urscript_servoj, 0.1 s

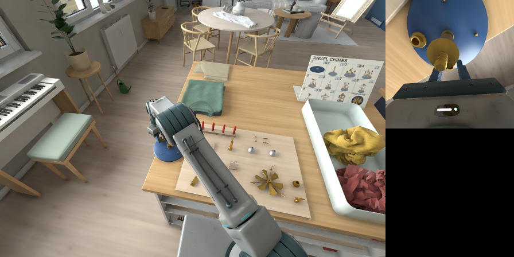R joints -47 67 -13 61 15 53 -27, 561 437 37, 0 0 -100, -86 50 0, 36. Torso joints 613. Base. Head 10 48. Camera 1 164 783, 66 12 -74, 17 -99 0
servoj([-0.8249, 1.1645, -0.2225, 1.0699, 0.2573, 0.9306, -0.4636])
rq_move(172)
set_torso([0.613])
set_base([0.000, 0.000, 0.0000])
set_head([0.1734, 0.8386])

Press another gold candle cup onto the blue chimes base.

servoj([-0.8245, 1.1650, -0.2219, 1.0685, 0.2573, 0.9331, -0.4643])
rq_move(173)
set_base([0.000, 0.000, -0.0001])
